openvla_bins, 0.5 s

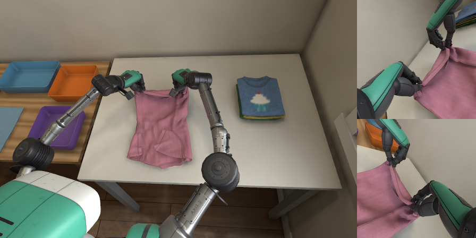R 3 -131 996, -2 40 92, -54 -78 33, 1, tips 16 39 125, 23 53 126, 4 55 125, -13 48 121, -28 49 109. L -164 -133 1009, 21 35 91, -52 83 -19, 0, tips 15 -40 125, 22 -51 126, 3 -48 125, -13 -47 122, -28 -49 110. Base. Camera 1642, -9 -54 -84

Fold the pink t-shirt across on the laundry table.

131 117 162 133 126 129 0 128 128 128 128 128 128 128 128 128 128 128 128 128 128 128 132 117 162 138 133 123 0 128 128 128 128 128 128 128 128 128 128 128 128 128 128 128 128 128 128
